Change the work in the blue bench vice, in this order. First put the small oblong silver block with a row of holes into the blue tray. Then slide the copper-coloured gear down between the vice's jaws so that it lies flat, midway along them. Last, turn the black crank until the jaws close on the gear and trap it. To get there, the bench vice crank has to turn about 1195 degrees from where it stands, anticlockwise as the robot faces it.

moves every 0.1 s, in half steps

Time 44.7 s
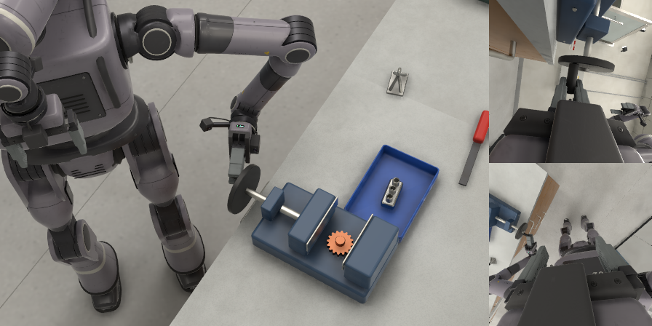C558 R393769425500600500402499478094e328745421 L461867464489490401506401510017e500807516

L460524440
L458504436
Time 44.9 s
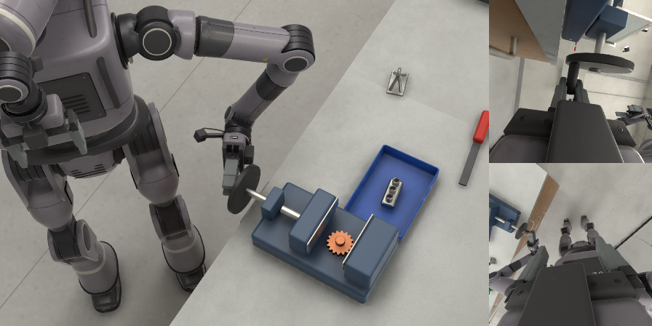C558 R393769425499600500402499478094e328745421 L457869458489490401506401509017e499811513

L459486438
L464464444
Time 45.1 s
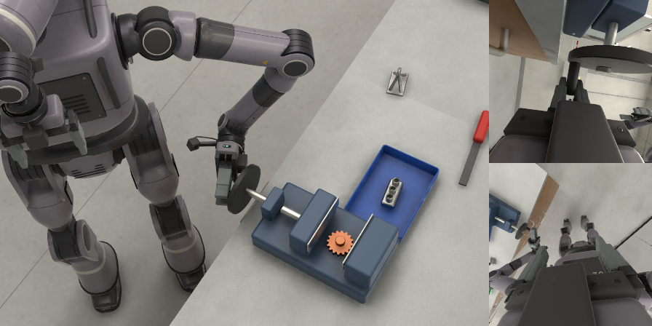C558 R393769425499600500402499478094e328745421 L454869452489492401506400508018e498813512

L468446451497502499497
L479432470497500499507
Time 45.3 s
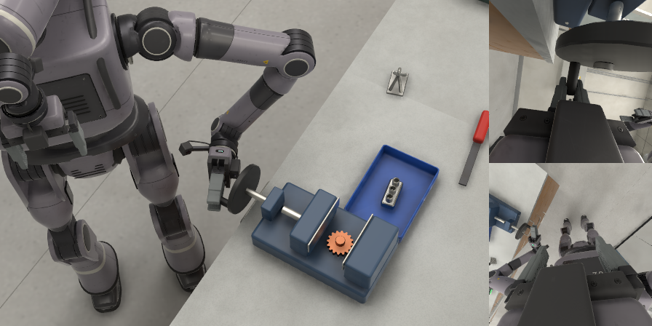C558 R393769425499600500402499478094e328745421 L451865448489491401506401508018e499811511

L492432493
L505438511
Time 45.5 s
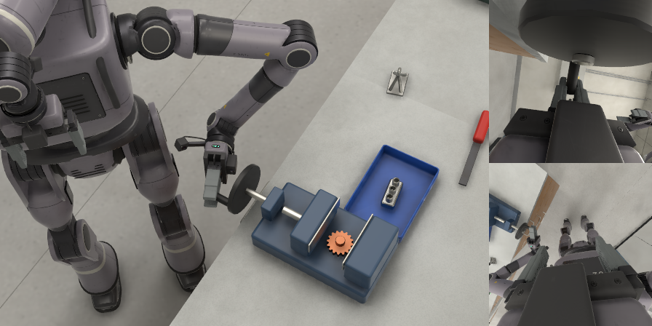C558 R393769425500600500402500478094e328745421 L450856447489490401506401509018e500807513

L516442523500502500507
L525454539
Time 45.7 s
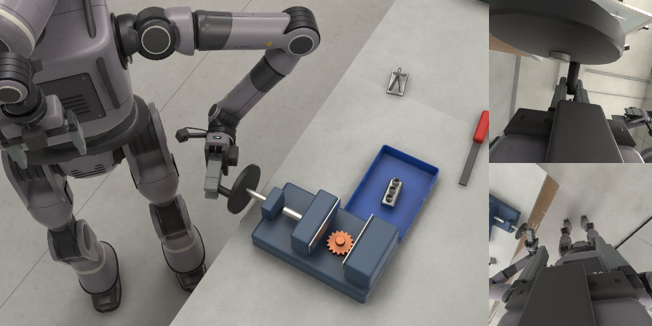C558 R393769425500600500402500478094e328745421 L452850449489491401506401509018e501801516

L531466550
L537484558
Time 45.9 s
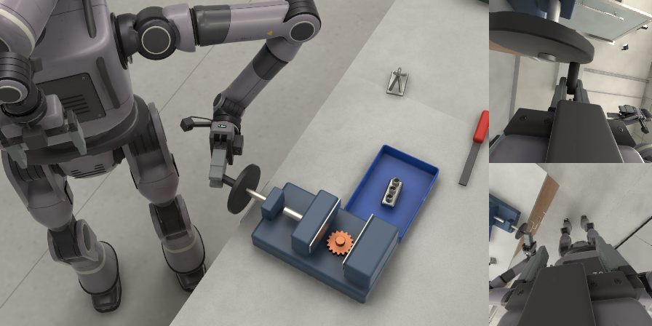C558 R393769425500600500402500478094e328745421 L454847453488490401506401509018e502795520

L540500560
L541520562500498500500
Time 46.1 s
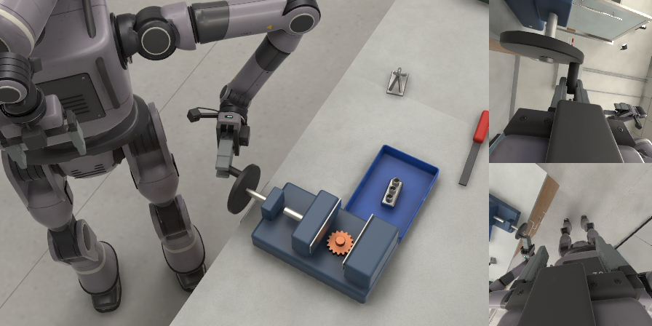C558 R392769425500600500402500478094e328745421 L457846459488490401506401509018e502791523

L538538560
L531554545
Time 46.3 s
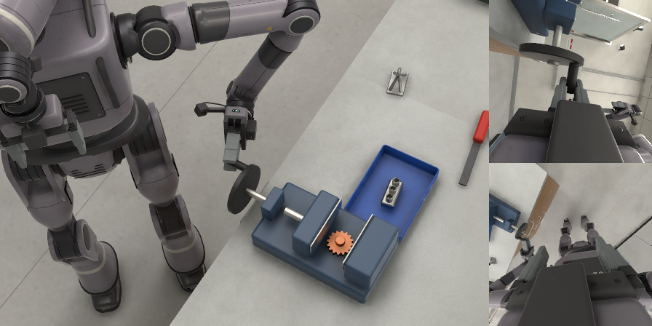C558 R393769425500600500402500478094e328745421 L462850466488488401507401511017e501792523

L521564530
L509570509
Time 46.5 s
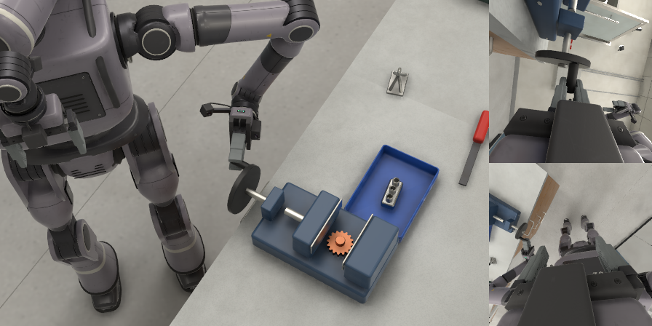C558 R393769425500600500402500478094e328745421 L464856469489488401507401511017e501796521

L497572493
L487566473
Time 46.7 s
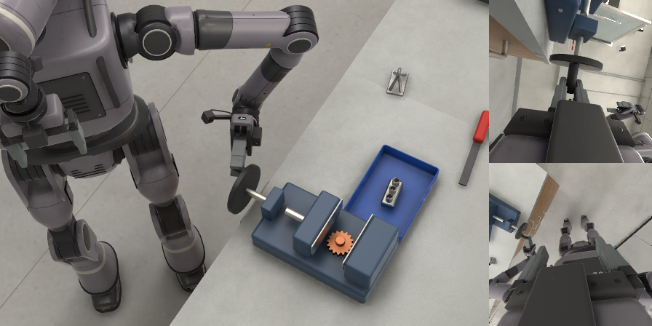C558 R393769425500600500402500478094e328745421 L463863467489489401507401511017e501803519

L478552459
L470538448
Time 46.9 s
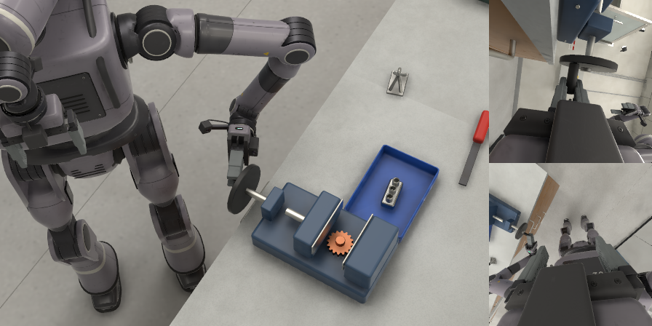C558 R393769425500600500402500478094e328745421 L461868463489489401507401510017e499808516

L467522441
L463502438
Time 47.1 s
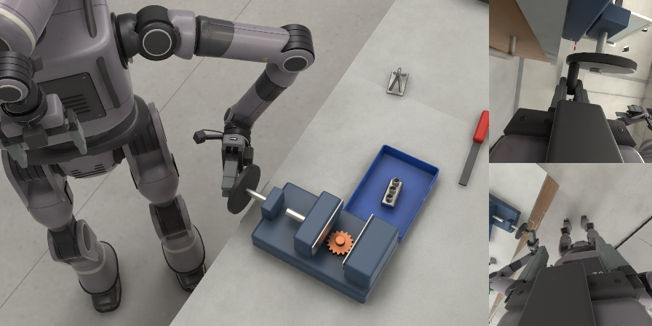C558 R393769425499600500402499478094e328745421 L458869459489490401506401510017e498812514

L461482439
L465460446
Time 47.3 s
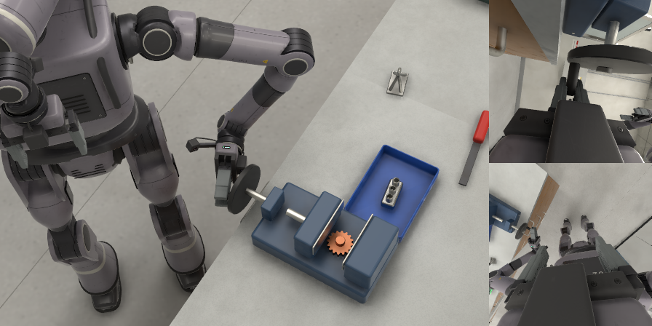C558 R393769425499600500402499478094e328745421 L454869453489491401506400508017e498813512

L474442459
L485430478
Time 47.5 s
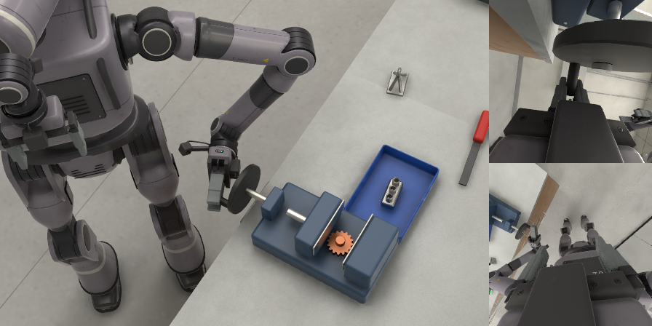C558 R393769425499600500402500478094e328745421 L450862447489491401506401509018e499811512

L497430499
L508438516
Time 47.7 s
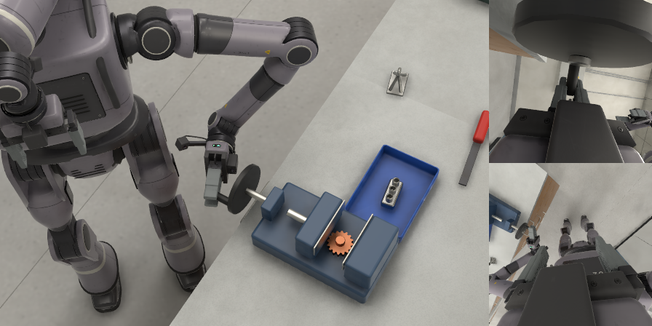C558 R393769425499600500402500478094e328745421 L450855447489490401506401509017e500806514

L517444530
L523456542
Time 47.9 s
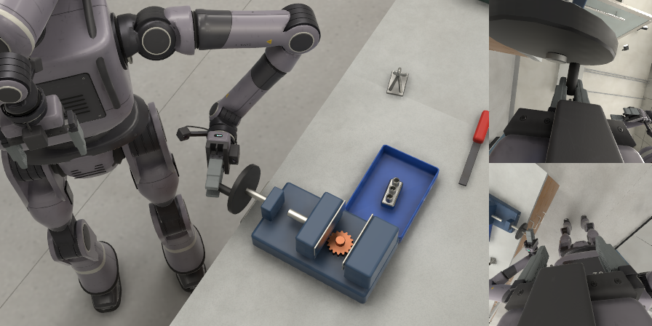C558 R393769425500600500402500478094e328745421 L452849450489490401506401509017e501800518

L531472554
L536490560
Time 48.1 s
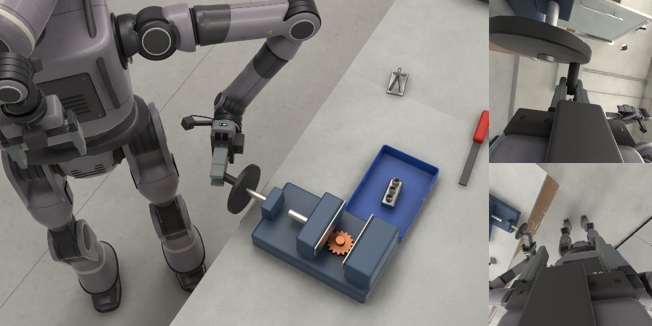C558 R393769425500600500402500478094e328745421 L456846455489490401506401510017e502794521

L539506563
L538524560
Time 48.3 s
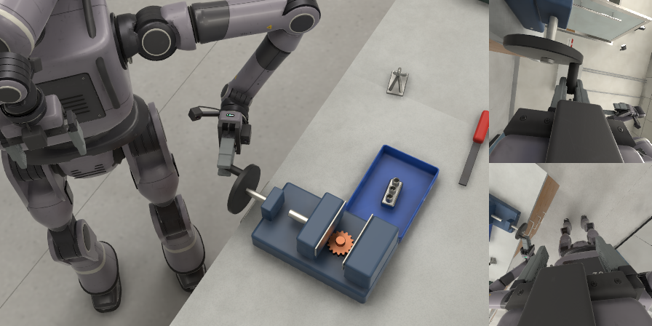C558 R393769425500600500402500478094e328745421 L459847461488489401506401510017e501791523

L535540554
L527556542
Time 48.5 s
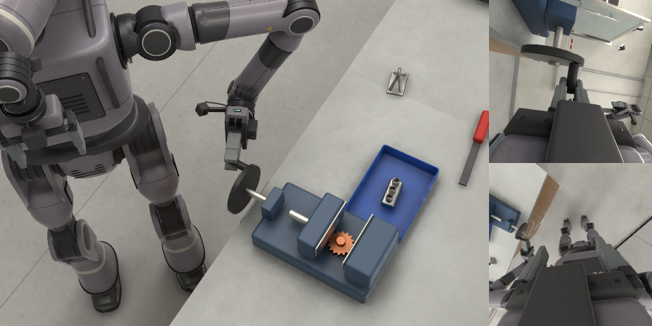C558 R392769425500600500402500478094e328745421 L462851466488488401507401511017e501792523

L520566528
L505572506
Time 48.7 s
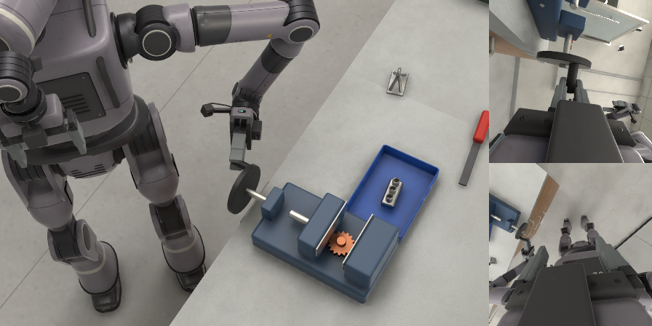C558 R393769425500600500402500478094e328745421 L464857469489488401507401511017e501797522

L491572486e493562468
L480562468e492562464
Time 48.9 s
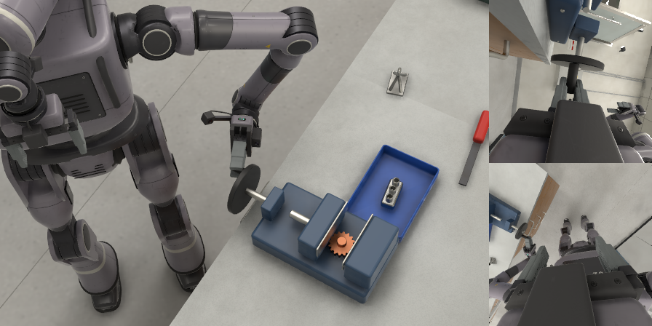C558 R393769425500600500402500478094e328745421 L463864467489489401507401511017e500803519

L474550455
L468532447
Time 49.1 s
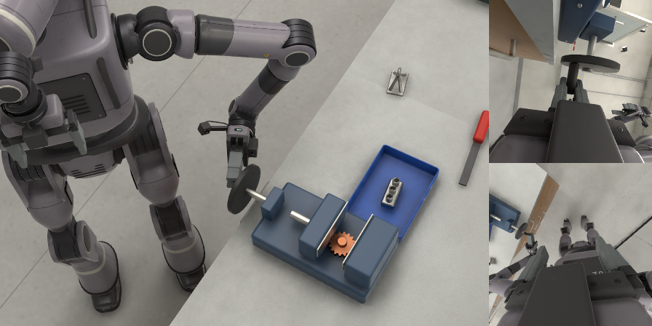C558 R393769425499600500402499478094e328745421 L460868463489490401506401510017e499809515

L462514440
L461492439
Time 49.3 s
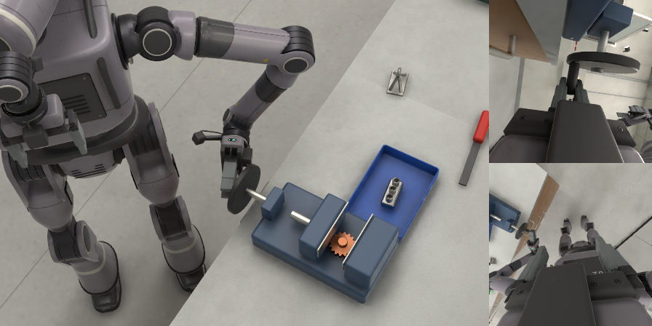C558 R393769425499600500402499478094e328745421 L457870457489491401506401508018e499812513

L462474440
L466452448
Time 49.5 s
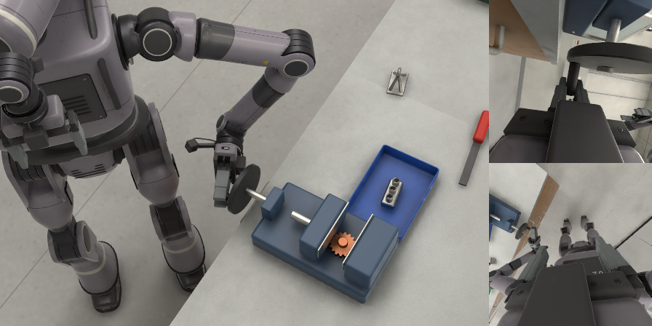C558 R393769425499600500402499478094e328745421 L453868451489492401506400507018e499813512

L475436461
L490428483
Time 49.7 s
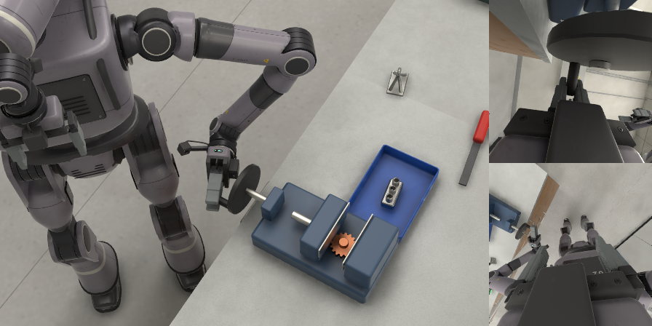C558 R393769425500600500402500478094e328745421 L450861446489490401506401509018e499811511

L504436505
L513442518
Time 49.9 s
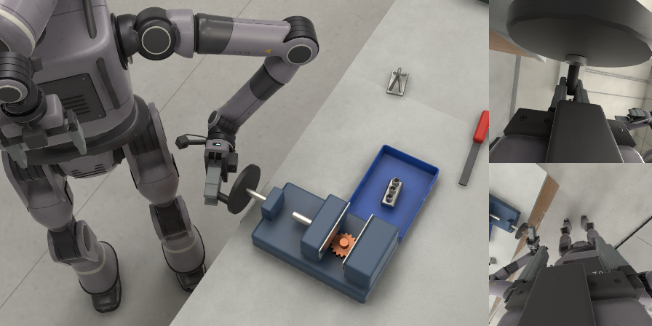C558 R393769425500600500402500478094e328745421 L451854447489490401506401510017e501805514

L521450530
L531462545
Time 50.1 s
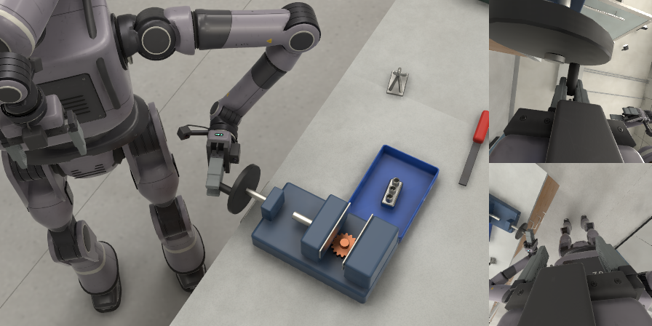C558 R393769425500600500402500478094e328745421 L453849450489490401506401509017e501799518

L536476556
L539494561
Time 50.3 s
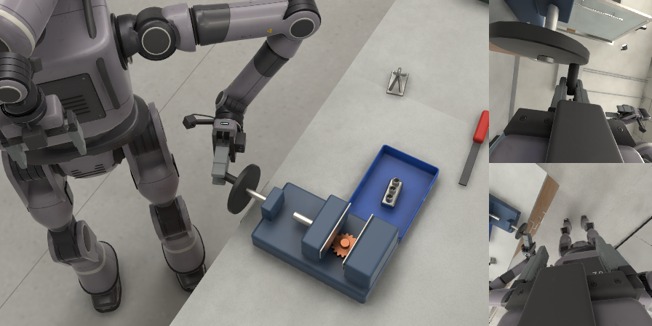C558 R393769425500600500402500478094e328745421 L456846456489490401506401510017e502794522

L539510563
L533526555
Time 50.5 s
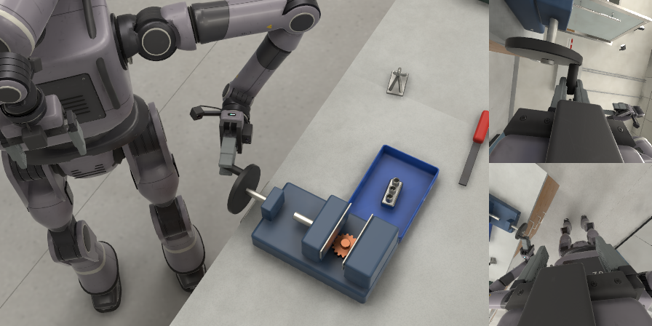C558 R393769425500600500402500478094e328745421 L460847462488489401507401510017e501791524

L526536545
L519540531
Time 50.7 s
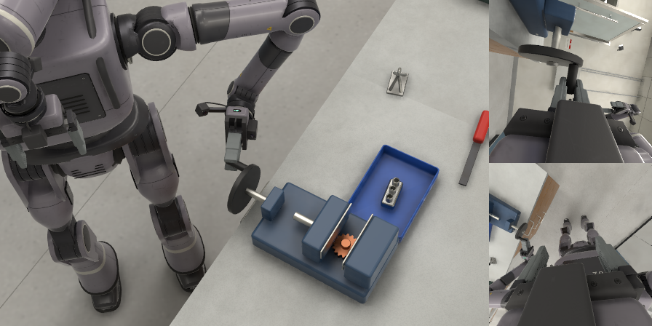C558 R393769425500600500402500478094e328745421 L462850465489488401507401512018e501792523

L512542521
L506538508
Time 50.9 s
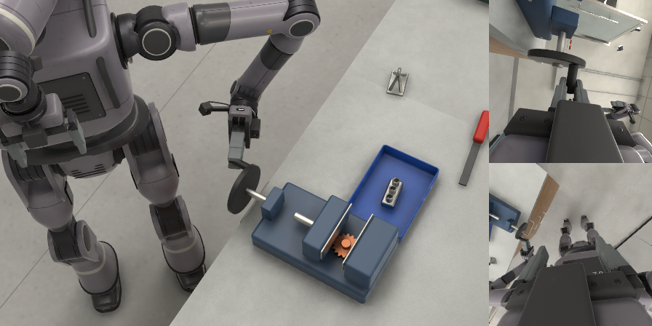C558 R393769425500600500402500478094e328745421 L464852468489487401507401512018e501794523

L501534502
R501500497
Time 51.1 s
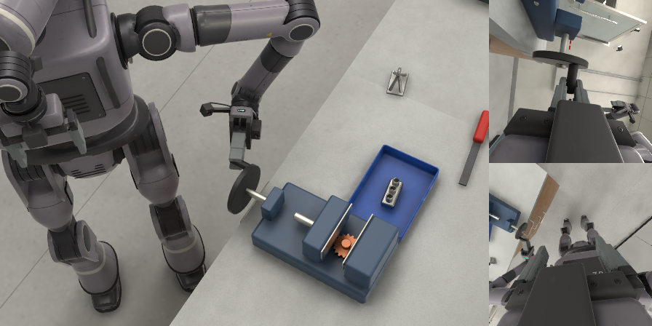C558 R393769425500600500402500478094e328745421 L464854468489487401507401513018e501796522

L498520496
hold
hold
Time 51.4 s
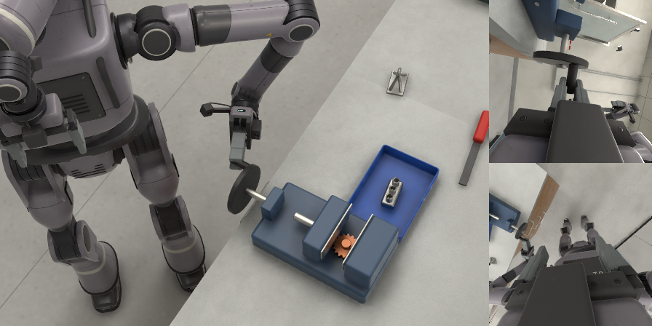C558 R393769425500600500402500478094e328745421 L464854468489487401507401513018e501796522

L498514496
L499508498507500497524
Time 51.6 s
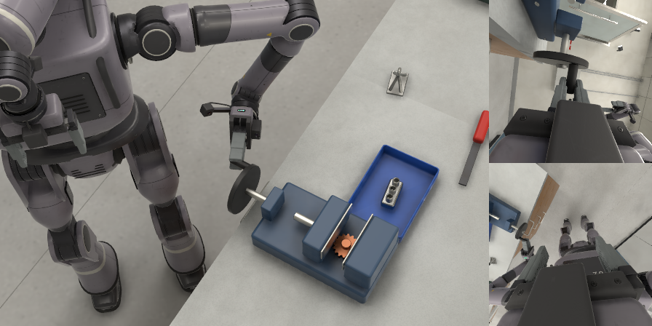C558 R393769425500600500402500478094e328745421 L464854468489488401507401512018e501796522

hold
hold
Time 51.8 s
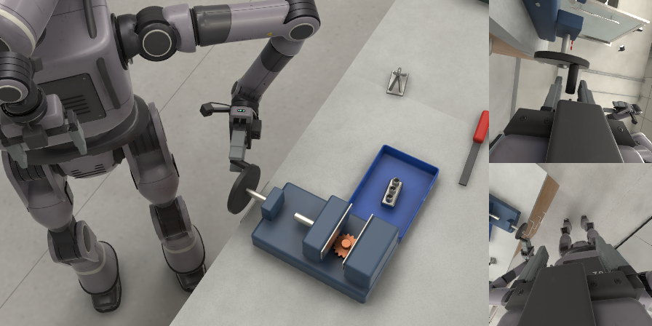C558 R393769425500600500402500478094e328745421 L464854468489489401506401511033e501795522

hold
L500502504
